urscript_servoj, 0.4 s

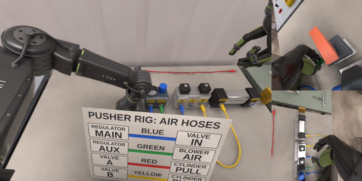R joints 132 60 -116 101 -71 106 -18, 430 -332 334, 26 39 -88, -50 -73 -47, 25, tips 15 27 124, 24 67 126, 6 67 126, -10 40 66, -21 39 60. L joints 94 5 -119 96 -86 81 -1, 387 12 55, -4 -31 -95, 2 -95 31, 7, tips 14 -34 124, 24 -58 126, 6 -54 125, -10 -40 65, -21 -39 59. Torso joints 462. Base. Camera 98 -4 603, 61 -1 -79, -2 -100 0
servoj([2.3100, 1.0420, -2.0283, 1.7606, -1.2354, 1.8490, -0.3166]) # right
rq_move(189) # right
set_thumb([0.015, 0.027, 0.124]) # right
set_index([0.024, 0.067, 0.126]) # right
set_middle([0.006, 0.067, 0.126]) # right
set_ring([-0.010, 0.040, 0.066]) # right
set_little([-0.021, 0.039, 0.060]) # right
servoj([1.6433, 0.0927, -2.0699, 1.6812, -1.5092, 1.4084, -0.0195]) # left
rq_move(235) # left
set_thumb([0.014, -0.034, 0.124]) # left
set_index([0.024, -0.058, 0.126]) # left
set_middle([0.006, -0.054, 0.125]) # left
set_ring([-0.010, -0.040, 0.065]) # left
set_little([-0.021, -0.039, 0.059]) # left
set_torso([0.462])
set_base([0.000, 0.000, 0.0000])

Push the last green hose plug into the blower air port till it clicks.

servoj([2.3088, 1.0405, -2.0285, 1.7584, -1.2355, 1.8484, -0.3175]) # right
rq_move(188) # right
set_thumb([0.015, 0.027, 0.125]) # right
set_ring([-0.010, 0.040, 0.065]) # right
servoj([1.6421, 0.0919, -2.0682, 1.6599, -1.5063, 1.4112, -0.0392]) # left
rq_move(255) # left
set_thumb([0.018, -0.054, 0.117]) # left
set_index([0.022, -0.048, 0.122]) # left
set_middle([0.005, -0.046, 0.121]) # left
set_ring([-0.010, -0.040, 0.061]) # left
set_little([-0.020, -0.039, 0.054]) # left
